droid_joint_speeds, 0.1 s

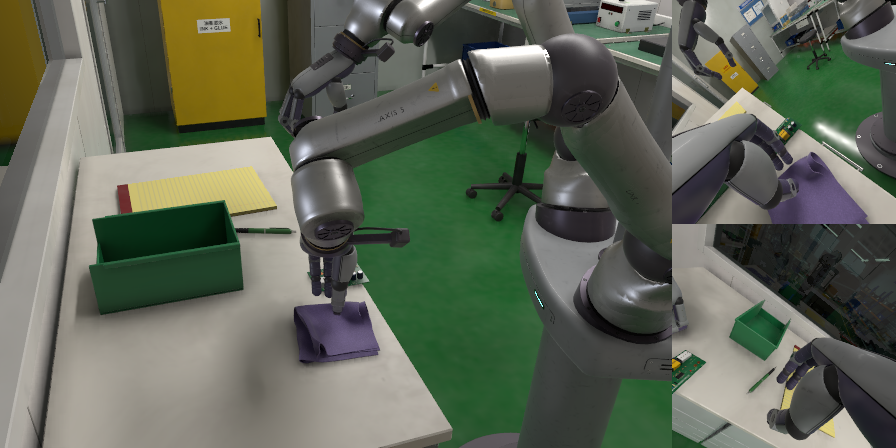R joints -34 28 97 -41 35 38, 551 -14 179, -1 0 -100, 94 34 -1, 38, tips 16 25 137, 25 79 138, 6 79 138, -14 79 134. L joints 8 32 83 19 65 -101, 493 276 45, 1 0 -100, -10 99 0, 21, tips 17 -33 137, 24 -70 138, 6 -71 138, -14 -70 134. Camera 444 987 568, 6 -87 -49, -100 -7 0

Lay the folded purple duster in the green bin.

[0.00, 0.00, 0.00, 0.00, 0.00, 0.00, 0.64, 0.000, 0.000, 0.000, 0.000, 0.000, 0.000, 0.000, 0.000, 0.000, 0.000, 0.000, 0.000, 0.02, -0.10, -0.23, -0.04, 0.33, 0.09, 0.77, -0.001, 0.013, 0.000, 0.003, -0.019, 0.000, 0.000, -0.014, 0.000, 0.003, -0.011, 0.000]
